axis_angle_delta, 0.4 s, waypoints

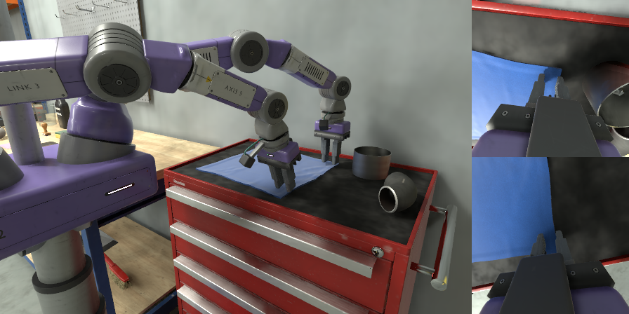R 344 424 28, 3 36 -93, 100 -9 0, 24. L 361 686 24, 1 5 -100, 100 -9 0, 24. Camera 672 -180 328, -59 74 -32, 78 62 -2

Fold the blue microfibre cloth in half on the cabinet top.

right position: 0.0 0.0 -1.0; rotation: 0.44 0.50 -0.75 0.4
left position: 0.1 0.1 -0.9; rotation: 0.19 -0.20 -0.96 0.2
